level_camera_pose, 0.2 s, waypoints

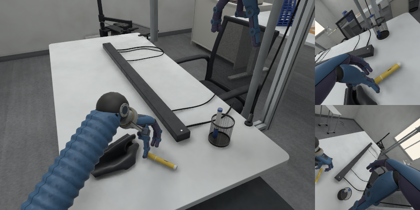R 191 166 542, 0 100 0, -44 0 90, 116, tips 15 -27 139, 24 111 142, 6 111 142, -8 31 71. L -28 548 524, 13 99 -11, -52 -3 -85, 44, tips 15 -12 145, 24 -71 142, 6 -71 142, -9 -31 71. Camera 589, 0 57 82, 100 0 0
R548541386500600500456500590116t500500500i500500500m500500500r500500500 L493637381513599489448497415044t500500500i500500500m500500500r500500500

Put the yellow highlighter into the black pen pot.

L493637381514598489448498415044
